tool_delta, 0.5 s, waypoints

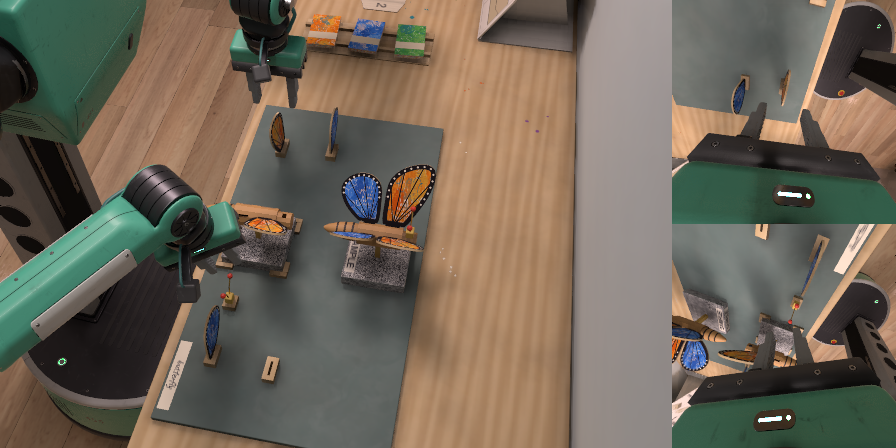R -175 883 604, 18 95 25, -94 25 -26, 26. L -114 868 922, 1 100 6, -98 0 19, 50. Camera 1015, -1 80 60, 100 1 0

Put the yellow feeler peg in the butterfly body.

R508514539480519556500 L500500500
